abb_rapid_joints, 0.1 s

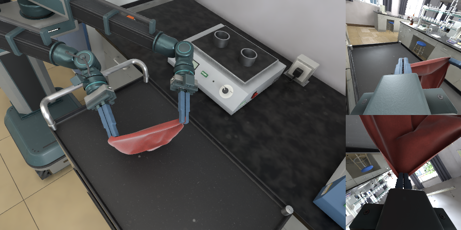R joints -28 114 114 -68 -45 -66, 828 64 1032, 93 -25 -26, 37 69 62, 2. L joints 19 150 175 73 -61 -62, 909 258 1031, 73 -64 -26, -56 -77 32, 2. Torso joints 606. Camera 1148 -79 1580, -39 46 -79, 66 74 11
T_ROB_R: MoveAbsJ [-27.9,113.8,113.8,-68.3,-45.4,-65.6], vmax, fine, tool0;
T_ROB_R: g_MoveTo 1.7;
T_ROB_L: MoveAbsJ [19.2,150.1,174.9,72.6,-61.5,-62.2], vmax, fine, tool0;
T_ROB_L: g_MoveTo 2.4;
Set_torso [606.2];

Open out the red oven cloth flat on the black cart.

T_ROB_R: MoveAbsJ [-28.2,120.4,120.4,-76.4,-45.9,-66.9], vmax, fine, tool0;
T_ROB_R: g_MoveTo 0.0;
T_ROB_L: MoveAbsJ [20.0,155.1,179.6,78.9,-63.1,-67.9], vmax, fine, tool0;
T_ROB_L: g_MoveTo 2.7;
